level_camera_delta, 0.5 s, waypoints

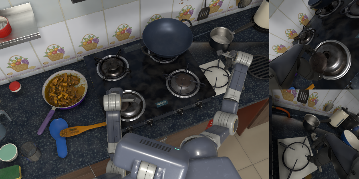R 468 1211 903, -11 99 5, 36 0 93, 29, tips 21 25 125, 21 68 125, 4 69 125, -10 36 101, -21 42 98. L -102 1188 663, 0 100 -1, 3 -1 -100, 74, tips 15 -3 125, 24 -93 125, 6 -91 126, -10 -42 56, -22 -42 51. Base. Camera 1351, -2 85 53, 100 2 0

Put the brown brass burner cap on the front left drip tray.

R500500501500500500501t500499500i500500501m500500500r500500500l501500501 L540512516501500500486t501481500i499510501m500509499r500500500l501501501 B500500500
